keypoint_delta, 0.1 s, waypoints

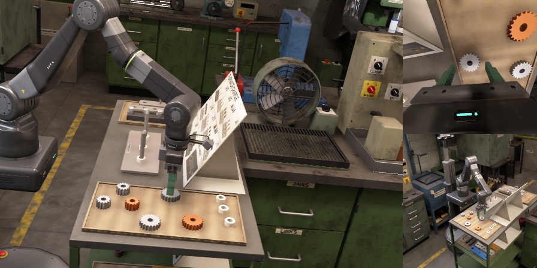R 5 682 1151, 0 100 0, -5 0 -100, 72. Base. Camera 737, 5 41 91, 99 -13 0

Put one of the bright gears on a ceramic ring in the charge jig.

R500512500500501500502501500 B501499499
